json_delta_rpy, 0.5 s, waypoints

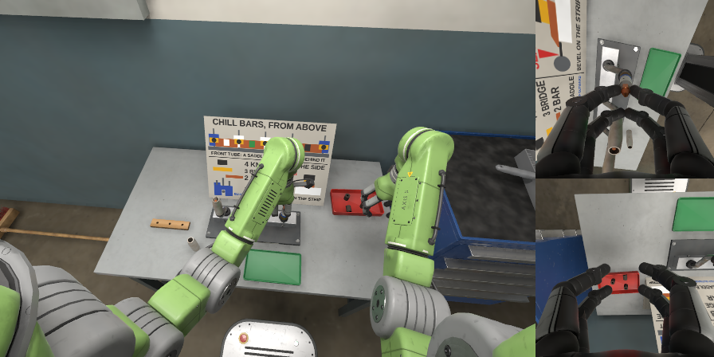R 463 -281 1041, 0 0 -100, -1 100 0, 39, tips 18 -27 146, 18 28 146, -18 28 147, -18 -27 146. L 474 1 982, 0 0 -100, -99 -16 0, 9, tips 18 13 146, 18 -12 145, -18 -6 142, -18 7 143. Base. Head 5 55. Camera 105 5 1666, 57 5 -82, 9 -100 0

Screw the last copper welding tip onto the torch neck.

{"right": {"position": {"x": 0.1, "y": 0.0, "z": 0.0}, "rotation": {"roll": 0.0, "pitch": -0.1, "yaw": 0.1}, "grip": 0.30, "thumb": {"thumb_x": 0.0, "thumb_y": 0.8, "thumb_z": 0.0}, "index": {"index_x": 0.0, "index_y": -0.2, "index_z": 0.0}, "middle": {"middle_x": 0.0, "middle_y": 0.2, "middle_z": 0.0}, "ring": {"ring_x": 0.0, "ring_y": -0.2, "ring_z": 0.0}}, "left": {"position": {"x": 4.2, "y": 0.5, "z": 0.1}, "rotation": {"roll": 0.1, "pitch": -0.3, "yaw": -12.3}, "grip": 0.00, "thumb": {"thumb_x": 0.0, "thumb_y": -7.9, "thumb_z": -3.7}, "index": {"index_x": 0.0, "index_y": 10.8, "index_z": -4.5}, "middle": {"middle_x": 0.0, "middle_y": 4.2, "middle_z": -1.8}, "ring": {"ring_x": 0.0, "ring_y": -4.3, "ring_z": -1.9}}, "base": {"forward": 0.2, "left": 0.1, "turn_left": 0.0}, "head": {"pan": 0.8, "tilt": 0.0}}
